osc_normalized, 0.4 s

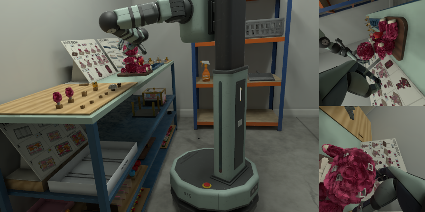R 690 15 968, 20 -4 -98, 22 98 0, 81, tips 12 -10 103, 18 89 104, 4 89 105, -11 90 102. L 504 181 956, 74 42 -52, -57 80 -16, 3, tips 12 -28 104, 13 -49 106, 6 -38 52, -8 -36 47. Base. Camera -676 1108 1026, 67 -68 -28, -72 -69 -7

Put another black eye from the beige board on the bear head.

[0.001, -0.002, -0.002, 0.000, 0.000, 0.000, -1.00, 0.000, 0.000, 0.000, 0.000, 0.000, 0.000, 0.000, 0.000, 0.000, 0.000, 0.000, 0.000, 0.023, -0.117, 0.000, 0.030, -0.057, -0.013, 1.00, 0.000, 0.025, 0.013, -0.006, -0.019, 0.006, 0.000, 0.000, 0.013, 0.000, 0.000, 0.013, 0.000, 0.000, 0.000]
